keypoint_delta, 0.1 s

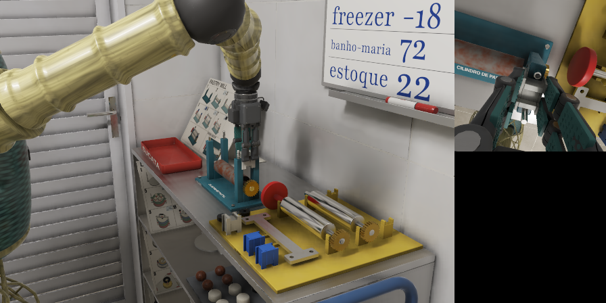R 48 388 1214, 1 100 0, 42 -1 -91, 28. Base. Camera 546, -1 30 95, 100 2 0

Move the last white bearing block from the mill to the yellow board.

R501463500503501491495501508 B500500500
